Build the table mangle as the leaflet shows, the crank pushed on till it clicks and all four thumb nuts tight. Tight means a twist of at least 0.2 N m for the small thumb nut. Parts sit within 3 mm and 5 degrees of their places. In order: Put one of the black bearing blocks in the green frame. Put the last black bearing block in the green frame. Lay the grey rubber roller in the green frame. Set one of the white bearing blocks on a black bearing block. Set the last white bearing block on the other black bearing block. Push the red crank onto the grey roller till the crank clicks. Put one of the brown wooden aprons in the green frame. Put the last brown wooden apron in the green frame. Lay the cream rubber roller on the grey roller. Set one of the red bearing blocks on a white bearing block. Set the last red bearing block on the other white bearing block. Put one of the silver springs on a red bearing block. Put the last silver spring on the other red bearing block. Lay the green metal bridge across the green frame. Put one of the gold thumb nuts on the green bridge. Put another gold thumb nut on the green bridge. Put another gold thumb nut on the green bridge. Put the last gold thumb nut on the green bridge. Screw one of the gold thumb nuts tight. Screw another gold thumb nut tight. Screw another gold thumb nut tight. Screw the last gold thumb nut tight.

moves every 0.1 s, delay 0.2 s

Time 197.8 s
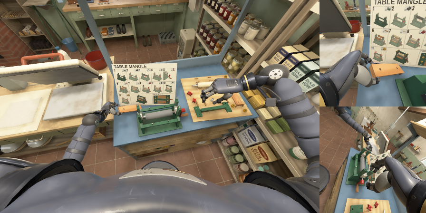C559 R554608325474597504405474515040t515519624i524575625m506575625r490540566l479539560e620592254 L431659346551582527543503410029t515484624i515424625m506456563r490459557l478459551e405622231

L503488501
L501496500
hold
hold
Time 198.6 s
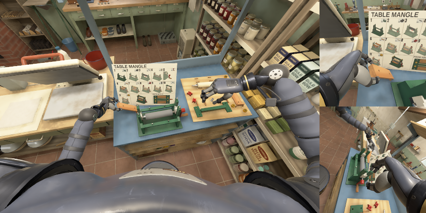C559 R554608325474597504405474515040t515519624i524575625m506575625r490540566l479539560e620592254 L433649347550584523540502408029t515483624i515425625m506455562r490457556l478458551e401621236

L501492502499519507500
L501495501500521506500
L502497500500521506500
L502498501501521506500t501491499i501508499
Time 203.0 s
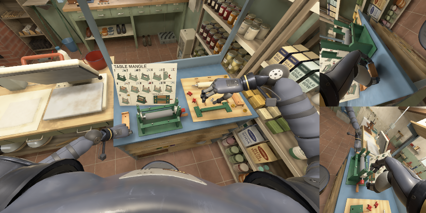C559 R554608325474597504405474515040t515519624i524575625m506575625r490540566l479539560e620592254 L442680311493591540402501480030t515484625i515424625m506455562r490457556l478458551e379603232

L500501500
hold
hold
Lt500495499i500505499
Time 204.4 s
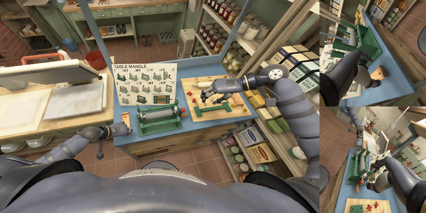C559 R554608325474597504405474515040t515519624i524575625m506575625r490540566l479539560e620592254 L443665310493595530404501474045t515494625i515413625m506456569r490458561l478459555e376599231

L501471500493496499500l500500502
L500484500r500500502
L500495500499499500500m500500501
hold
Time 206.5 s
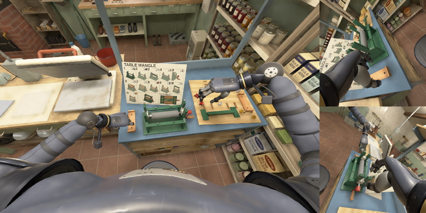C559 R552608326474597503404474512040t515519624i524575625m506575625r490540566l479539560e618593257 L449653313495598520403500474045t515494625i515413625m506457574r490460566l478460559e377601240

R498499501500499500500 L510499505500504500500 B500500520
R498500501 L511500505500504500500 B500500521
R498500501 L512500505500504500500 B500500521
L513500506500504500500 B500500522
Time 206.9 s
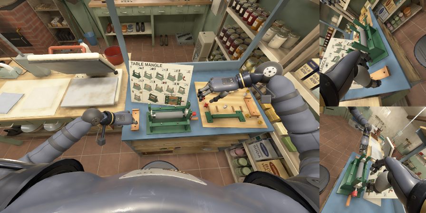C559 R551608327474597503404474512040t515519624i524575625m506575625r490540566l479539560e618593259 L454653315496598520402500480045t515494625i515413625m506457574r490460566l478460559e379604245

R499500500 L514500506500504500500 B500500522
R499500500 L515500505500504500500e512511510 B500500523
L515499505500504500500e513510510 B500500523
R499500501 L515500505500504500500e511508511 B500500524
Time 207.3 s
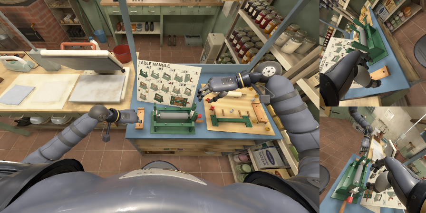C559 R550608327474597503404474512040t515519624i524575625m506575625r490540566l479539560e618593258 L459653318497598520401500485045t515494625i515413625m506457574r490460566l478460559e383607250

R499500501500499500500 L515500505500505500500e511508512 B500500524
L515500505500505500500 B500500524
L516499505500505499500 B500500524
L516500504500505499500 B500500524
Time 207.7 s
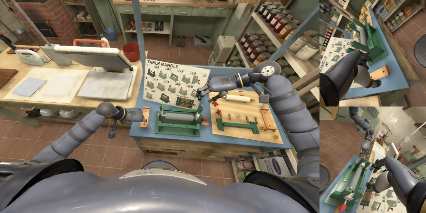C559 R550608327474597503404474511040t515519624i524575625m506575625r490540566l479539560e617594259 L467653320498598520400499493045t515494625i515413625m506457574r490460566l478460559e390612255

L516500504500504500500 B500500524
L516500504500504500500 B500500524
L517499503500505500500 B500500524
L516499503500505500500 B500500523
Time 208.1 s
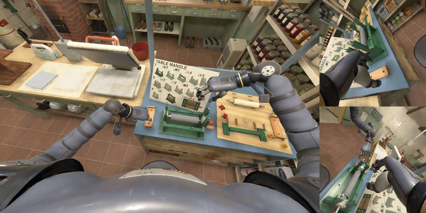C559 R550608327474597503404474511040t515519624i524575625m506575625r490540566l479539560e617594260 L474653322500598520400500500045t515494625i515413625m506457574r490460566l478460559e395615261

L516500503500505500500 B500500522
R501500499 L516500503500504500500 B500500522
R501500499500501500500 L516500502500504500500 B500500522
R501500499 L515500501500504500500 B500500521
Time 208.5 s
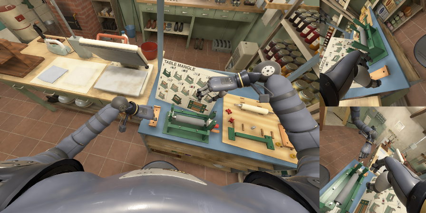C559 R550608327474597503404474511040t515519624i524575625m506575625r490540566l479539560e617594259 L482653323501598520400500508045t515494625i515413625m506457574r490460566l478460559e400617266

R501500499 L514500501500504500500 B500500520
R501500499 L515500501500504500500 B500500519
R501500499 L514499501500504500500 B500500518
R502500499 L513499501500504499500 B500500517
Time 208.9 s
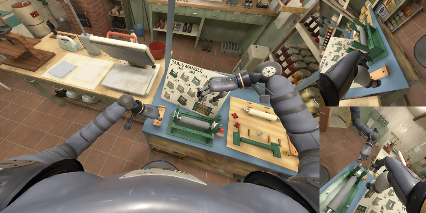C559 R551608327474597503404474512040t515519624i524575625m506575625r490540566l479539560e618593259 L489653324502598520401499514045t515494625i515413625m506457574r490460566l478460559e405618270

R502500499500501500500 L513500501500504499500 B500500516
R501500499 L512500500500504500500 B500500515
R501500499 L511500499500503500500 B500500513
R502500499 L510499500501503500500 B500500512
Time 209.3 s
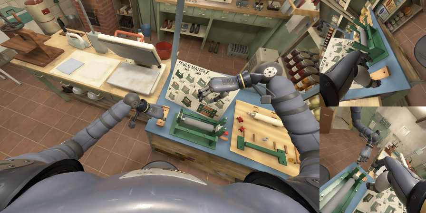C559 R551608326474597503404474512040t515519624i524575625m506575625r490540566l479539560e618593258 L494653324504598520402500520045t515494625i515413625m506457574r490460566l478460559e410619273

R502499499 L510500500500503500500 B500500511
R502499499500501500500 L509500500500502500500 B500500510
R502500499 L507500500500502500500 B500500508
R502500498 L506500500500502500500 B500500507
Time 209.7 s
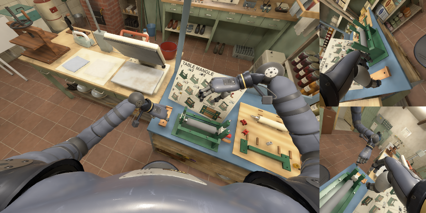C559 R552608326474597503404474513040t515519624i524575625m506575625r490540566l479539560e619593257 L499653324505598520403500524045t515494625i515413625m506457574r490460566l478460559e413619276

R502500498 L506500499 B500500506
R502500499500501500500 L505500499500501500500 B500500504
R503500499 L504500500 B500500503
R503500498 L503500500500501500500
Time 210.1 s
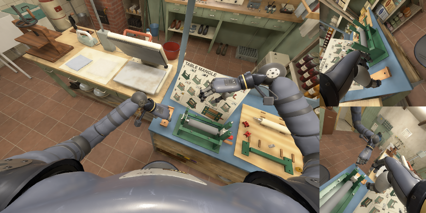C559 R553608325474597504404474513040t515519624i524575625m506575625r490540566l479539560e619592256 L501653324505598520403500526045t515494625i515413625m506457574r490460566l478460559e415619277

R502500498500501500500 L503500499500501500500
R502500498 L503499499500501500500
L501499500
hold
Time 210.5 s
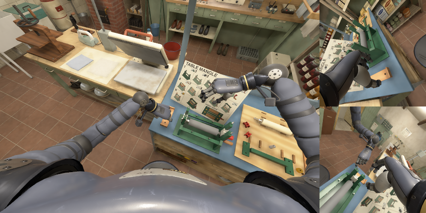C559 R554608325474597504405474515040t515519624i524575625m506575625r490540566l479539560e620592254 L503653324505598520404500528045t515494625i515413625m506457574r490460566l478460559e416619278

hold
L500500500i500499500
Lt500503500i501495501m500500508
Lt500509500i504490501m499492528
Lt500515499i506488500m499465546
Lt500515498i506487498m500443541
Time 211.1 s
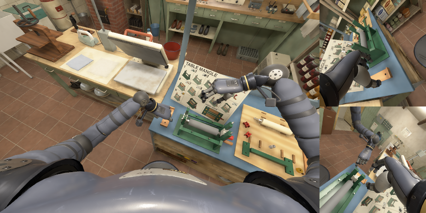C559 R554608325474597504405474515040t515519624i524575625m506575625r490540566l479539560e620592254 L503653324505598520404500528047t515495625i516409626m506457579r490460566l478460559e416619278

Li505491498m501452523
Lm501470504
Lm501486500
hold
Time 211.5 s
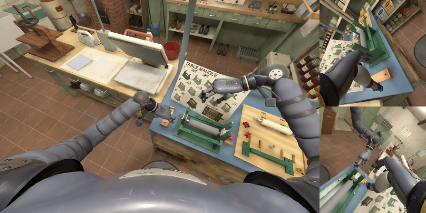C559 R554608325474597504405474515040t515519624i524575625m506575625r490540566l479539560e620592254 L503653324505598520404500528096t515511623i523395624m506404626r490460566l478460559e416619278

hold
L500501500500499500500
L499503500500497502500
L499507499499494503500
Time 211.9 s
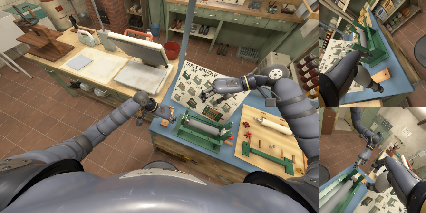C559 R554608325474597504405474515040t515519624i524575625m506575625r490540566l479539560e620592254 L503653324505598520404500528096t515512623i524394624m506394626r490460566l478460559e416619278

L499511499499490505500
L499514499500486506500
L499515499501483506500
L499515499502481506500e506507489
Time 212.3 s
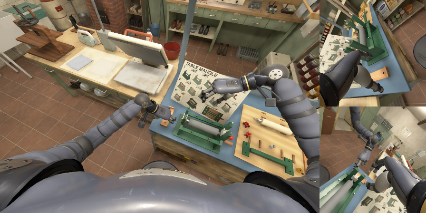C559 R554608325474597504405474515040t515519624i524575625m506575625r490540566l479539560e620592254 L502656323497598519401494516096t515512623i524394624m506394626r490460566l478460559e418621275

L499515499502478506500e506506488
L499514500504476505500e508507486
L500512500506475503500e509508484
L501509500507474501500e509508483
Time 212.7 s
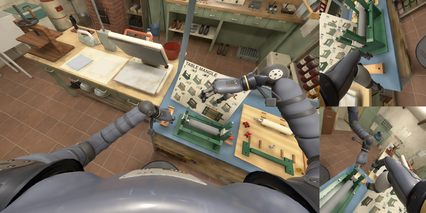C559 R554608325474597504405474515040t515519624i524575625m506575625r490540566l479539560e620592254 L501663323482597518402485484096t515512623i524394624m507394626r490460566l478460559e421624269

L502505500508474499500e510507482
L504501500510475497500e510506482
L505498500511476495500e509506483
L505495500511478493500e509505483
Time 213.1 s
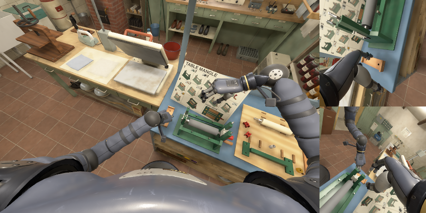C559 R554608325474597504405474515040t515519624i524575625m506575625r490540566l479539560e620592254 L501667324475595520417489446096t515512623i524394624m507394626r490460566l478460559e425627262

L505492500511481492500e508504484
L505491500511484492500e507504486
L505491499509486492500e507503488
L505491499508489493500e506502490
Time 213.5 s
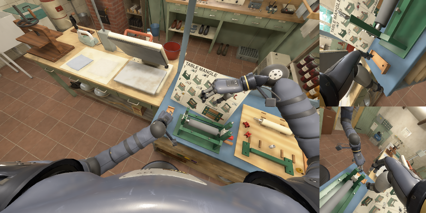C559 R554608325474597504405474515040t515519624i524575625m506575625r490540566l479539560e620592254 L504664324478594527438508422096t515512623i524394624m507394626r490460566l478460559e428629255

L504492500507492495500e505501492
L502494500505495496500e503501494
L501497499502497498500e501501497
L500499500501499499500
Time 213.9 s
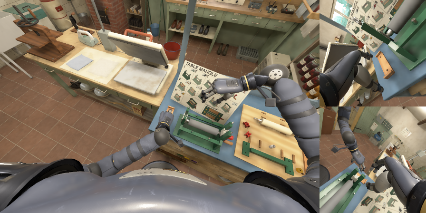C559 R554608325474597504405474515040t515519624i524575625m506575625r490540566l479539560e620592254 L506660324482592535452523415096t515512623i524394624m507394626r490460566l478460559e430630251

hold
hold
hold
L500506500t500489502i500505502m500505500
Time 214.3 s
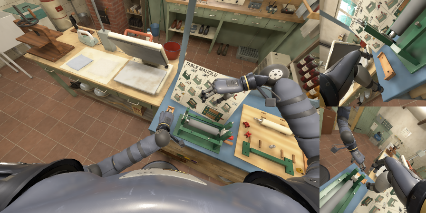C559 R554608325474597504405474515040t515519624i524575625m506575625r490540566l479539560e620592254 L506659324483592536454525415096t515512623i524394624m507394626r490460566l478460559e430630251

L500512500t500482501i500512501m500512499
L500516499t500484501m500511500
L500516499t500488500i500510500m500512500
L500515500t500487500i500510499m500512500
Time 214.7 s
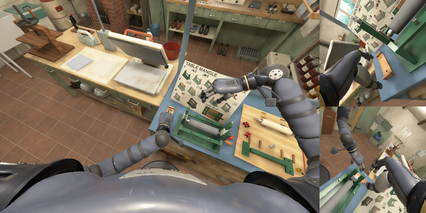C559 R554608325474597504405474515040t515519624i524575625m506575625r490540566l479539560e620592254 L506664324483592536454525415077t515497624i523405626m506404625r490460566l478460559e430630250

L500513500t500484500i500512500m500512500
L500508500t500485500i500511500m500512500
Lt500489500i500512500m500512500
Lt500492500i500512500m500512500
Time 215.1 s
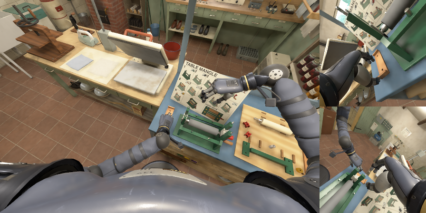C559 R554608325474597504405474515040t515519624i524575625m506575625r490540566l479539560e620592254 L506669324483592536454525415052t515483624i523416625m506416625r490460566l478460559e430630249

Lt500499500i500512500m500512500
Lt500498500i500507500m500505500
Lt500498500i500505500m500505500
Li500501500m500501500
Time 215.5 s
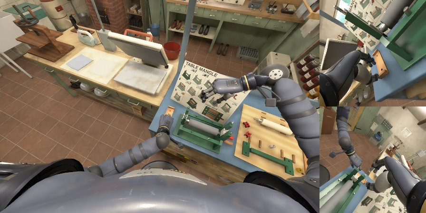C559 R554608325474597504405474515040t515519624i524575625m506575625r490540566l479539560e620592254 L506669324483592536454525415029t515475624i523431625m506431625r490460566l478460559e430630249

Lt500501500i500501500
L499504500t500498499i500502499m500502499
L499512499t501491498i500505499m500505499r500500498l501500499
L499519499t500496499i500502499m500502499r500501500l501500500
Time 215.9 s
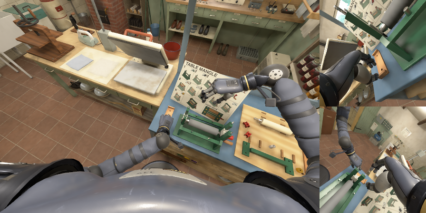C559 R554608325474597504405474515040t515519624i524575625m506575625r490540566l479539560e620592254 L506670324483592536454525415026t515474624i523433625m506433625r490460566l478460559e430630249

L500521499t501491498i500504499m500504499r500500498l500500499
L500518500t499504501i500498501m500498501r500500501l500500501
L500514500
L500508500
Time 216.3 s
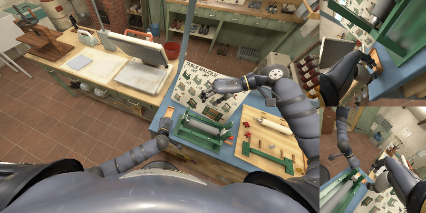C559 R554608325474597504405474515040t515519624i524575625m506575625r490540566l479539560e620592254 L506679324483592536454525415014t516466623i524437624m506437624r490460565l479461558e431630248

hold
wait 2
L500500500t500495500i500505500m500505500
hold
Li500506500m500506500
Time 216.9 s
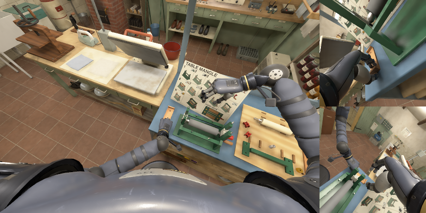C559 R554608325474597504405474515040t515519624i524575625m506575625r490540566l479539560e620592254 L506681324483592536454525415022t515471624i524435625m506434625r490460566l479461559e431630248

Lt500496501i500506500m500506500
Li500506500m500506500
Lt500496500i500507500m500506500
Lt500499499i500508499m500506499
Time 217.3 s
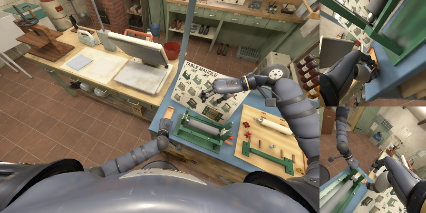C559 R554608325474597504405474515040t515519624i524575625m506575625r490540566l479539560e620592254 L506680324483592536454525415010t515466625i524440626m506442626r490460566l479461559e431630248

Lt500495498i500505498m500502498
Lt501487496i499506497m499504497r500500498l500500499
Lt502479493i498506497m499506496r500500497l500500497
L499500499t502478492i498508497m499508496e499499503
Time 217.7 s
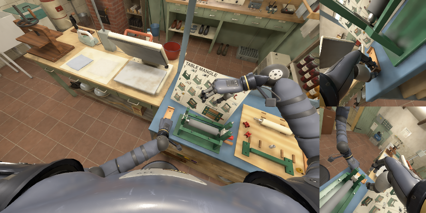C559 R554608325474597504405474515040t515519624i524575625m506575625r490540566l479539560e620592254 L506680324484592536454525415006t515466625i524445626m507445625r490460566l479461559e431630248

L499495500r500500497e498499504
L500487501t502484494i498507497r500500497l501499498
L500479500t502487496i499506498m500507497l501499498
L500476500r500500497l501499498
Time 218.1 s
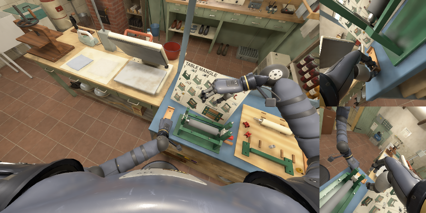C559 R554608325474597504405474515040t515519624i524575625m506575625r490540566l479539560e620592254 L506679324483592536454525415003t515463624i524445626m506445625r490460562l479460556e431630249

L500478500l500500498
L500484500m499508496r500499497l500500498
hold
Ll500499498
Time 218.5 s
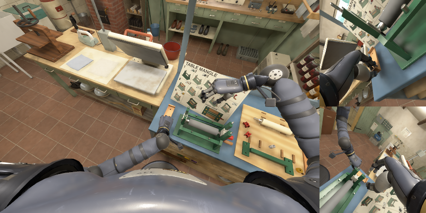C559 R554608325474597504405474515040t515519624i524575625m506575625r490540566l479539560e620592254 L506669324483592536454525415004t515463624i524445626m507444626r490460559l479460554e430630249

L500500500r499499498
hold
L497495501499503500500
L492488504498509500500r500498499
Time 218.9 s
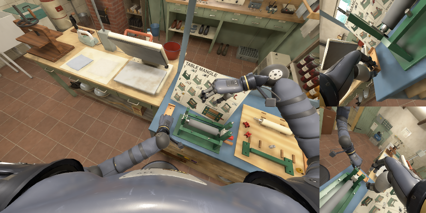C559 R554608325474597504405474515040t515519624i524575625m506575625r490540566l479539560e620592254 L506668324483592536454525415004t515463624i524445626m506444626r490458557l478459552e430630249

L488482506497514499500
L485478507497517499500t501486495e462488525
L484477507497518499500t502484494i498507497m499509495e460483530
L485476506496519499500t502482494i498508497m499510495
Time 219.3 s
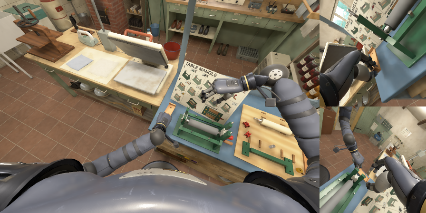C559 R554608325474597504405474515040t515519624i524575625m506575625r490540566l479539560e620592254 L502663325489593535441522422004t515463624i524445626m506444626r490457556l478459551e418627257

L486478505496519500500t502481493m499511494
L487480505497518500500
L487483504497518499500i498509496
L487487502498518498500
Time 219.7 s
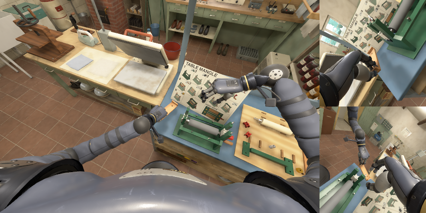C559 R554608325474597504405474515040t515519624i524575625m506575625r490540566l479539560e620592254 L497653328499595532421519441003t515463624i524444626m506444625r490457556l478459551e402617269

L488489500499519498500
L489491499499519499500
L490493499499519499500
L490494498499519499500
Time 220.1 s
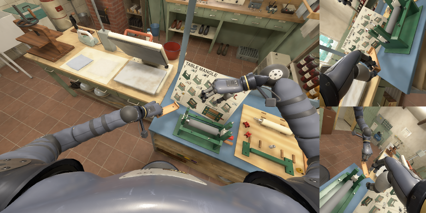C559 R554608325474597504405474515040t515519624i524575625m506575625r490540566l479539560e620592254 L492647328509595529408519465003t515463624i524445625m506445625r490457556l478459551e390603278

L490495498500518498500
L490496498500518498500
L490497497500519499500
L490498497500519499500
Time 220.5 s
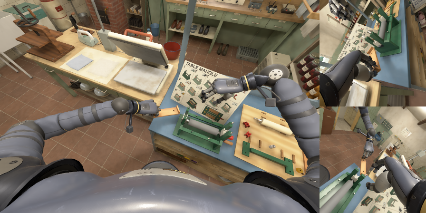C559 R554608325474597504405474515040t515519624i524575625m506575625r490540566l479539560e620592254 L488644327518595525402520492003t515463624i524445625m506445625r490457556l478459551e383590285

L491498497500518498500
L491498496500518498500
L492498495500519498500
L492498495501519498500t501487496i498506498m500508496l500500499
